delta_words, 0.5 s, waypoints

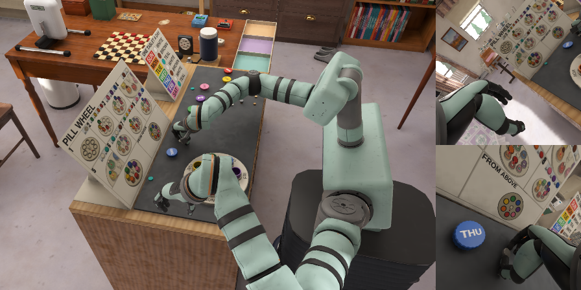R -127 876 871, 0 100 3, -71 -2 70, 6, tips 14 26 90, 15 52 91, 5 36 62. L -89 672 444, 1 100 0, 96 0 -29, 45, tips 13 -11 105, 18 -69 106, 3 -68 105. Camera 881, 1 72 70, 100 -1 0

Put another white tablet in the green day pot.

R right 1 up 8 near 1 tipaway 0 close 1t501500500i500500500m500500498 L right 0 tipaway 0 open 1t500501500i500500500m500500501
